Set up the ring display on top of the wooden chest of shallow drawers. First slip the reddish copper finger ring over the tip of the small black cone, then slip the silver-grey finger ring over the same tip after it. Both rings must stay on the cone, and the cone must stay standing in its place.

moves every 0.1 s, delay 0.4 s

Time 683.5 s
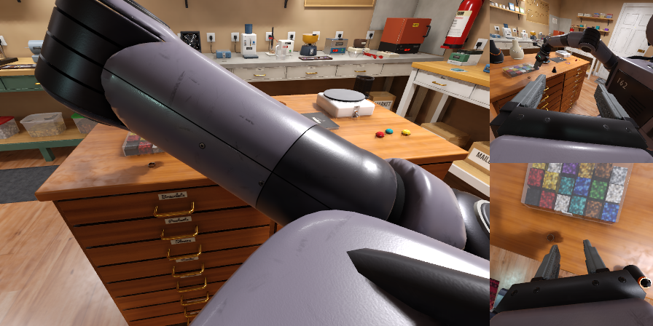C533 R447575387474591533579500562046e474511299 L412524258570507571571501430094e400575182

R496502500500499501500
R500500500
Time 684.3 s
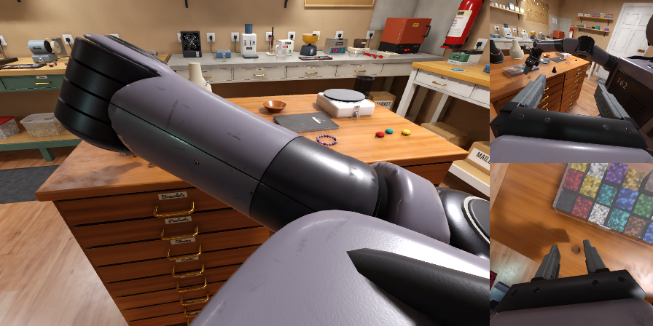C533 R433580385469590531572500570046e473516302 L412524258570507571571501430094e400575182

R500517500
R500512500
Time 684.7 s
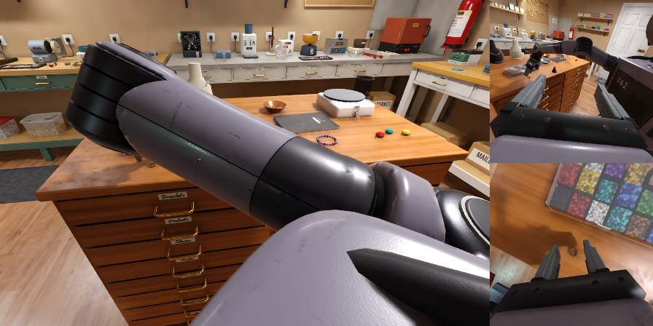C533 R434588387469590531571500570046e473519305 L412524258570507571571501430094e400575182

R500502500
R500502500500500500460
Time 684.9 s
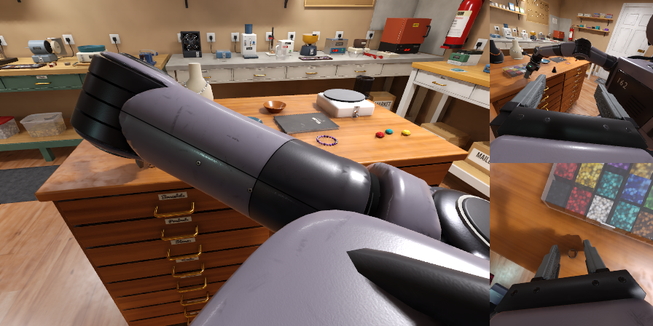C533 R434591387469590531571500570046e473520305 L412525258570507571571501430094e400575182

R500502500500500500460
R500502500500500500460
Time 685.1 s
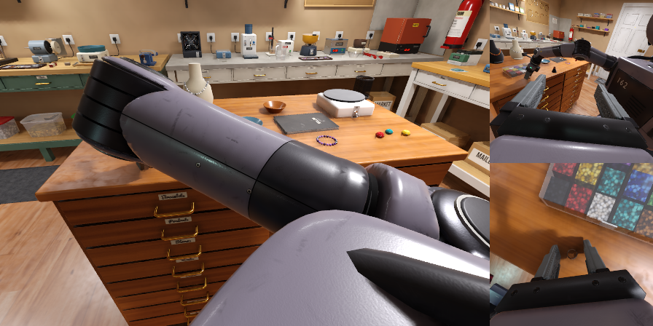C533 R434592387469590531571500570046e473521305 L412525258570507571571501430094e400576182

hold
R498502498499500500478
hold
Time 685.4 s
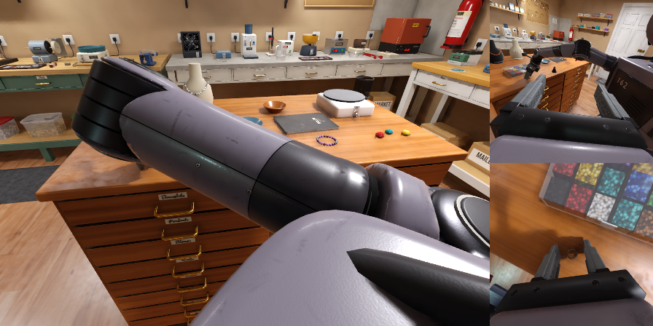C533 R434592387469590532571500570046e473521305 L412525258570507571571501430094e400576182

hold
hold
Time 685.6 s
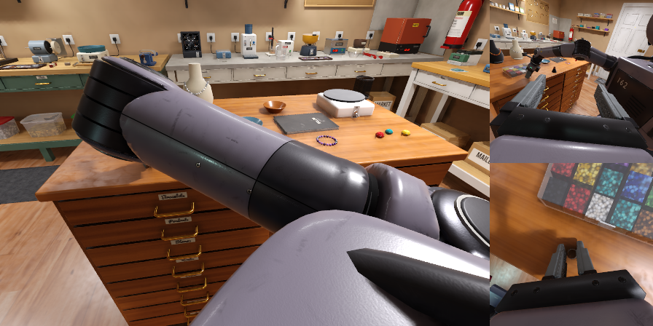C533 R434592388469590532571500570020e473521305 L412525258570507571571501430094e400576182

R504489500
R510476500
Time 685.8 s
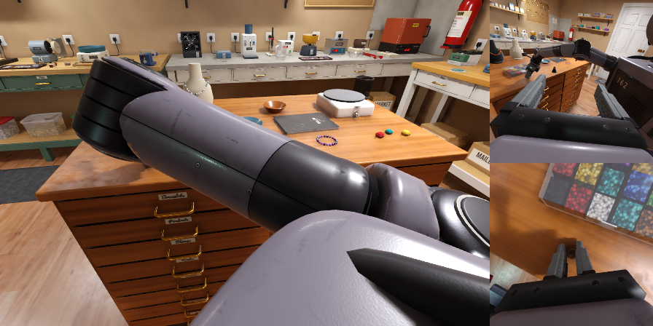C533 R434592387469590531571500570020e473521305 L412525258570507571571501430094e400576182

R522468501500503500500
R534470501500506499500
R542475502499508499500
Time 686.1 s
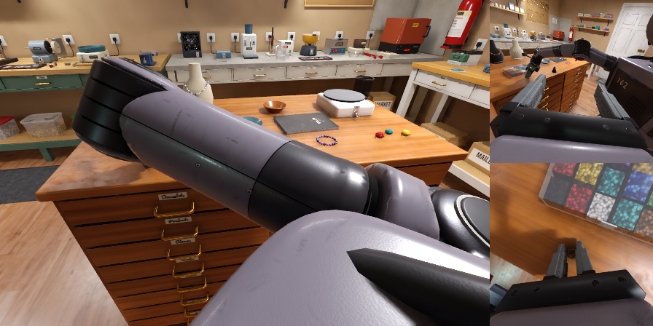C533 R434592387469590531571500570020e473521305 L412525258570507571571501430094e400576182

R547481503499509499500
R550487503499510499500
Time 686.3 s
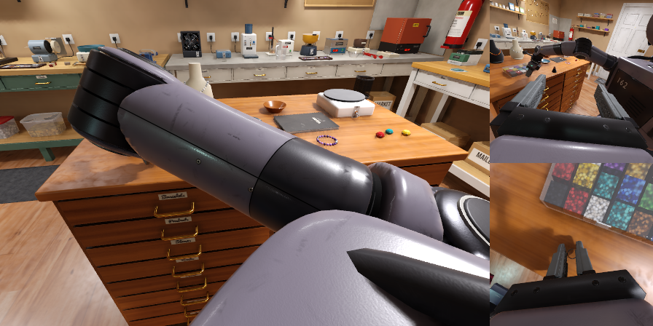C533 R437585387469590531572500569020e474515303 L412525258570507571571501430094e400575182

R550490502499510499500
R551493502499510499500e510484501
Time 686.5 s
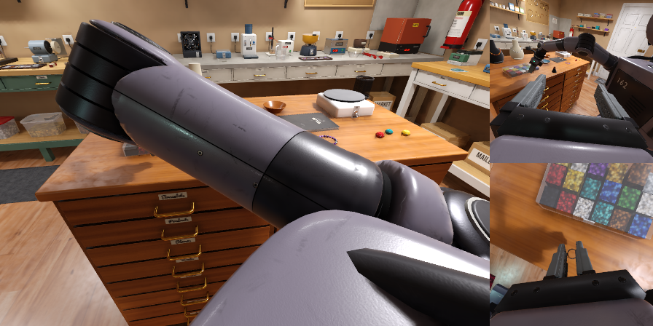C533 R445579388472590533576500565020e475510301 L412525258570507571571501430094e400575182

R551496502499510500500
R550499503499510500500
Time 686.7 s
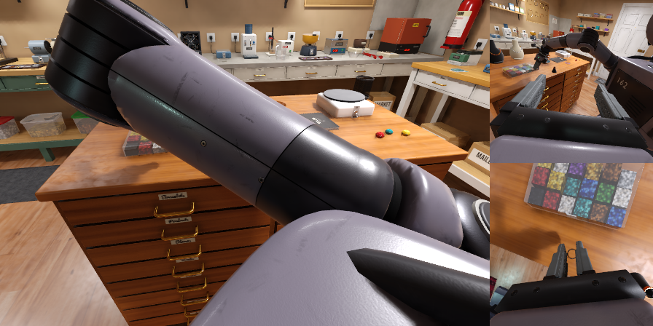C533 R453576388474590534579500561020e476508300 L412525258570507571571501430094e400575182

R548501503499510499500
R540502502500508499500
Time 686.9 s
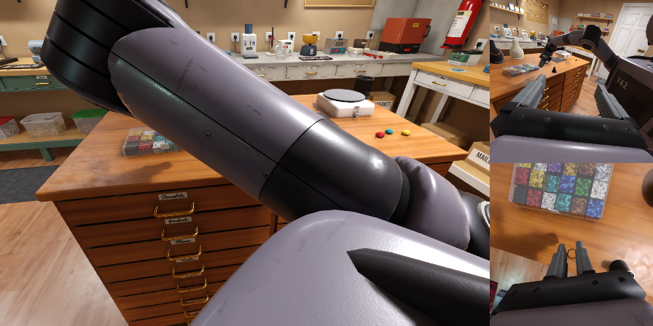C533 R467573389477591536584500554020e479503300 L412525258570507571571501430094e400576182

R529503501500506499500
R516502501
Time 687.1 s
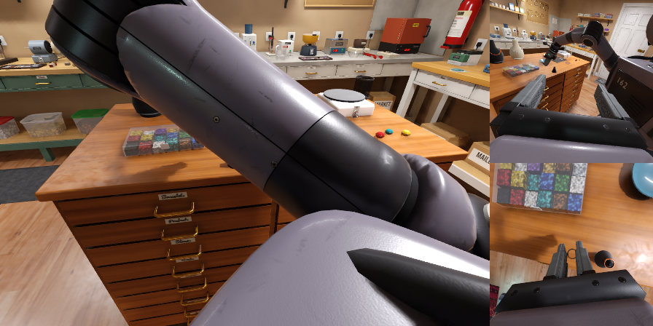C533 R475572389479591536587501549020e480501300 L412524258570507571571501430094e400575182

R505501500
hold
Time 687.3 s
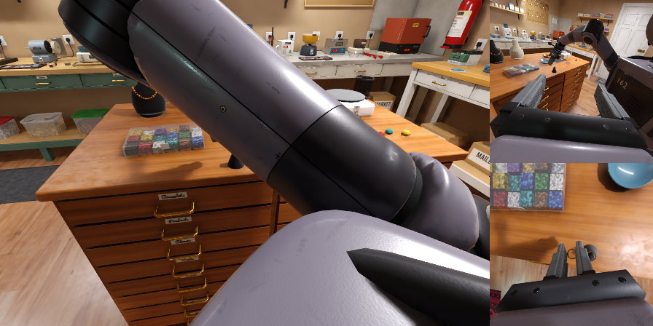C533 R488573390483591537591501541020e483499302 L412524258570507571571501430094e400575182

hold
R500505500
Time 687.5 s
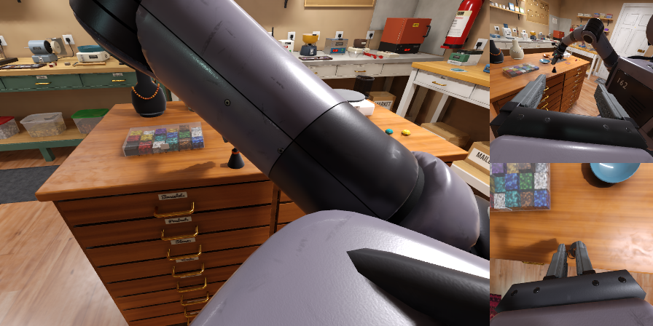C533 R493573390485591538593500537020e483499303 L412524258570507571571501430094e400575182

R501510501
R501513501
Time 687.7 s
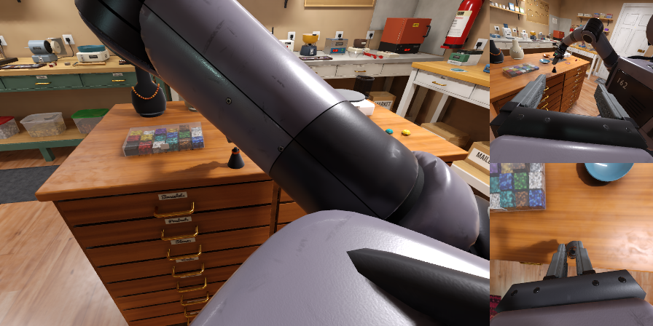C533 R494573390485591538593500537020e483499303 L412524258570507571571501430094e400575182

R500512500
R500509499
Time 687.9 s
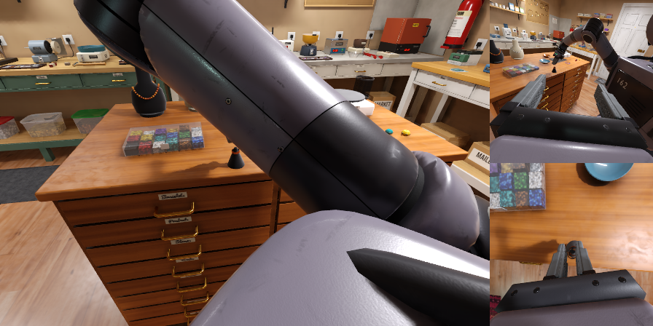C533 R494573390485591538593500537020e483499303 L412524258570507571571501430094e400575182

R500507500
hold
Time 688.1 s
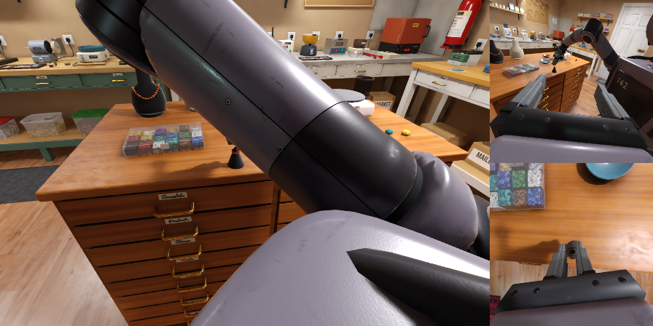C533 R494576390485591538593500537020e483500305 L412524258570507571571501430094e400575182

hold
hold
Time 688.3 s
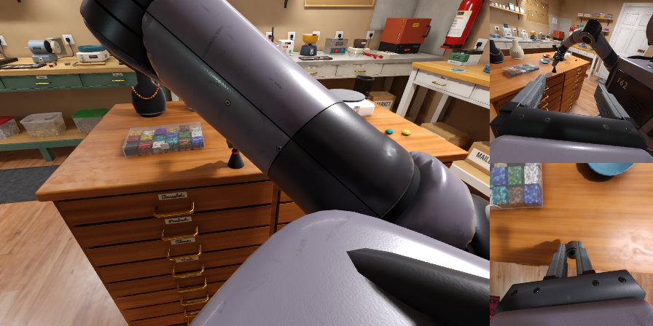C533 R494578390485591538593500537020e483500305 L412524258570507571571501430094e400575182

R499501500500500500526
hold
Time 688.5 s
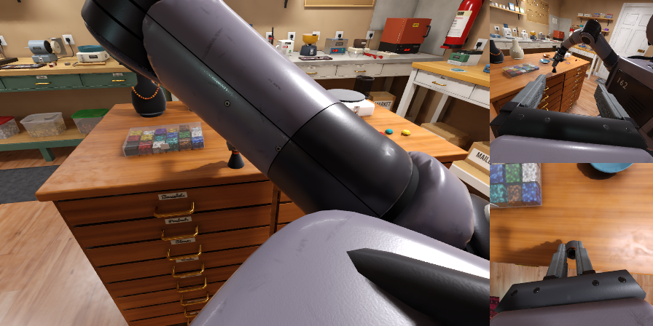C533 R494580390485591538593500537020e483501306 L412524258570507571571501430094e400575182

hold
hold
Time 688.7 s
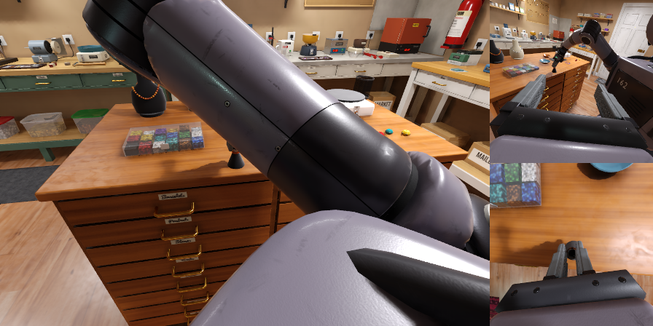C533 R494580390485591538593500537020e483501306 L412524258570507571571501430094e400575182

hold
hold
Re506493501
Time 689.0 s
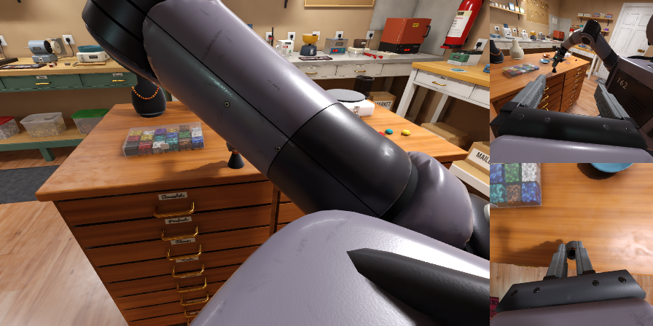C533 R494580390485591538593500537043e483501306 L412524258570507571571501430094e400575182

Re514485503
R501499500e519481505
Re520481505
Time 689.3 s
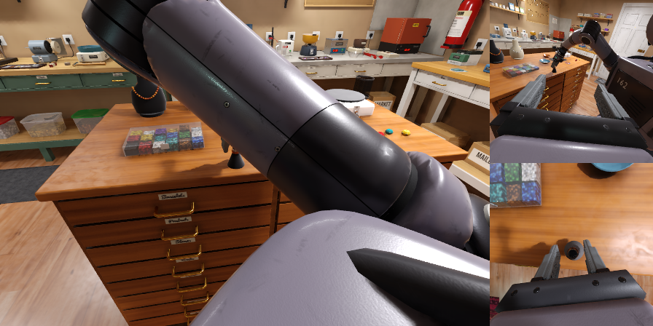C533 R494580390485591538593500537046e483501306 L412524258570507571571501430094e400575182

R500492499500500500540e516483501
R500479498500500500540
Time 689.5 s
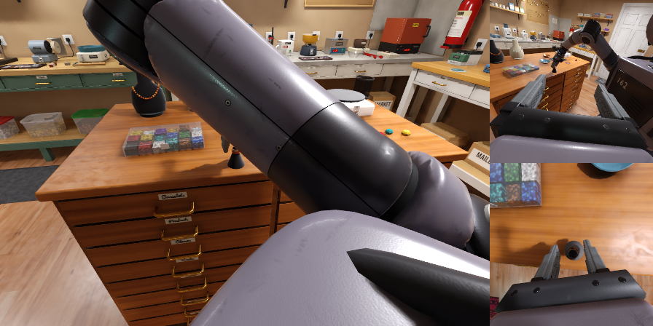C533 R494580390485591538593500537046e484500306 L412524258570507571571501430094e400575182

R502467494500500500540
R505459488500500500540
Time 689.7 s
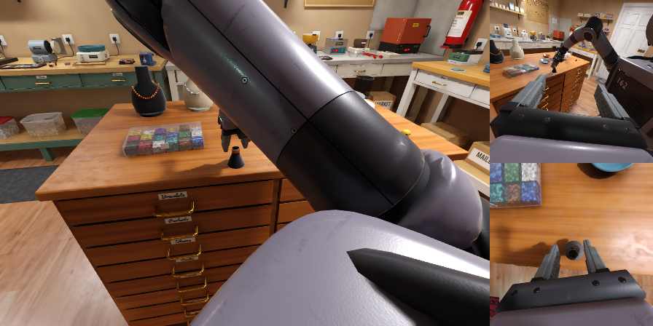C533 R494580390485591538593500537046e488496307 L412524258570507571571501430094e400575182

R508458482500500500540e508481472
R510461477500500500518e510481470
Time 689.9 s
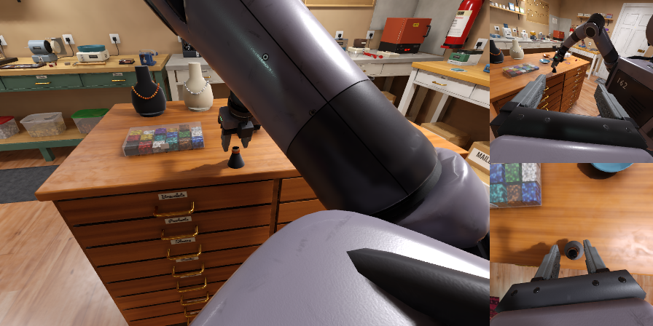C533 R494578389485591538593500537046e492491306 L412524258570507571571501430094e400575182

R510470476e507486471
R508480479
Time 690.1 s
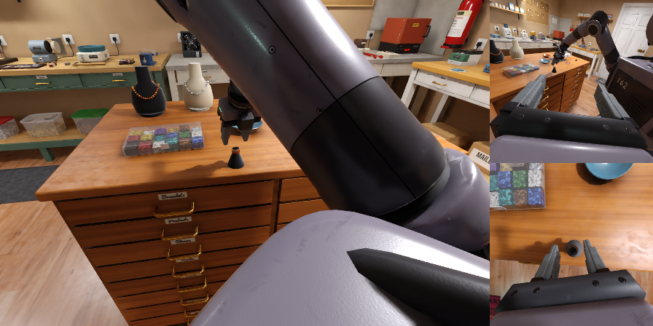C533 R494572389485591538593500537046e492489304 L412524258570507571571501430094e400575182

R506489486
R503495494
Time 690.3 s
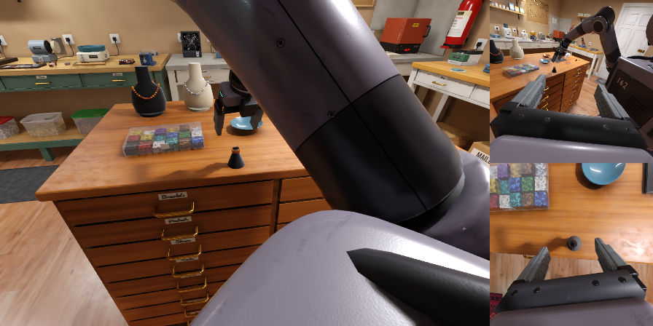C533 R497560384485591538593500537086e494483294 L412524258570507571571501429094e400575182

hold
hold
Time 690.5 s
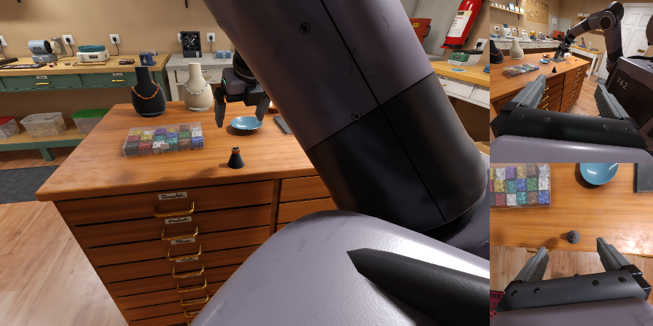C533 R498555380485591539593500537094e495482291 L412524258570507571571501429094e400575182

hold
hold
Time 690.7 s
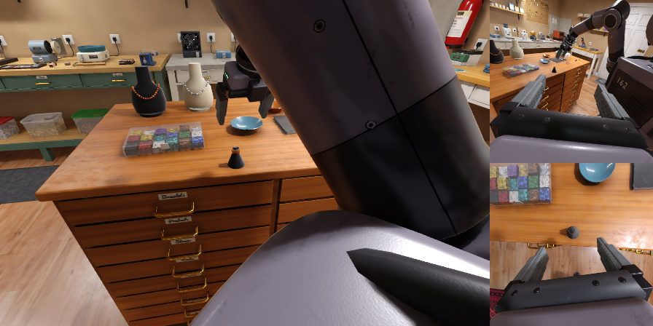C533 R500552376485591539593500537094e496481287 L412524258570507571571501429094e400575182

hold
hold
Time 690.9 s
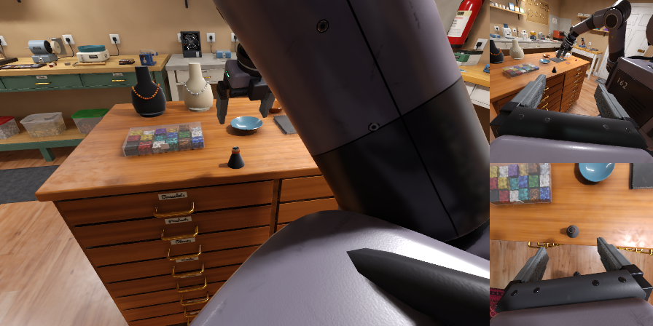C533 R500552376485591538593500537094e496481287 L412524258570507571571501430094e400575182

hold
hold
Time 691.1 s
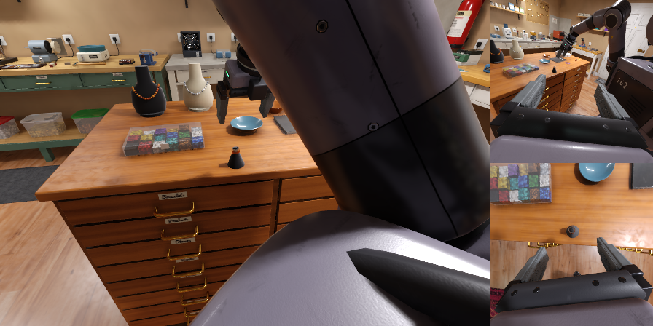C533 R500552376485591538593500537094e496481287 L412524258570507571571501430094e400575182

hold
hold
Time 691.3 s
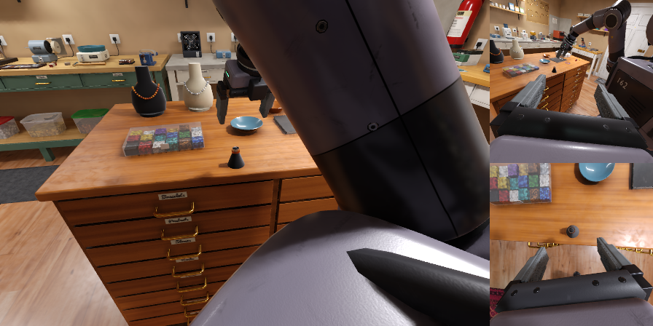C533 R500552376485591538593500537094e496481287 L412524258570507571571501430094e400575182

hold
hold
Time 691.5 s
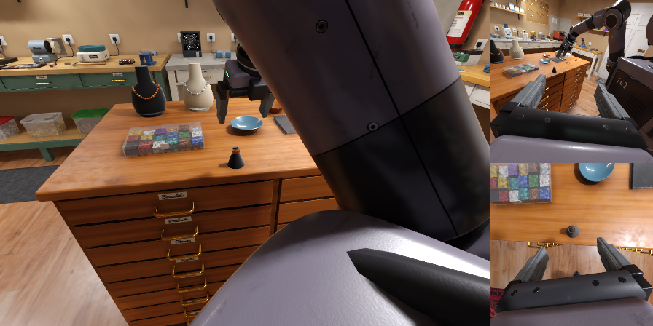C533 R500552376485591538593500537094e496481287 L412524258570507571571501430094e400575182

done
